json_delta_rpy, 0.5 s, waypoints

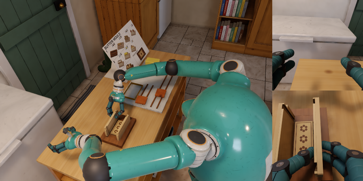R 545 94 898, -10 53 -84, 98 19 0, 6, tips 0 -10 144, 12 12 146, -12 12 146. L 638 396 989, 92 16 -35, 17 -99 0, 86, tips 0 52 145, 12 -51 147, -12 -51 147. Base. Camera -61 648 1855, 44 -57 -69, -83 -56 -7

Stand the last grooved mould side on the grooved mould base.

{"right": {"position": {"x": -1.9, "y": 3.6, "z": -3.7}, "grip": 0.00, "thumb": {"thumb_x": 0.0, "thumb_y": 25.8, "thumb_z": -14.9}, "index": {"index_x": 0.0, "index_y": -21.3, "index_z": -10.3}, "middle": {"middle_x": 0.0, "middle_y": -21.5, "middle_z": -10.4}}, "left": {"position": {"x": -0.1, "y": 0.0, "z": 0.1}, "thumb": {"thumb_x": 0.0, "thumb_y": -0.2, "thumb_z": 0.0}, "index": {"index_x": 0.0, "index_y": -0.3, "index_z": 0.0}, "middle": {"middle_x": 0.0, "middle_y": -0.2, "middle_z": 0.0}}, "base": {"forward": 0.0, "left": 0.1, "turn_left": 0.0}}
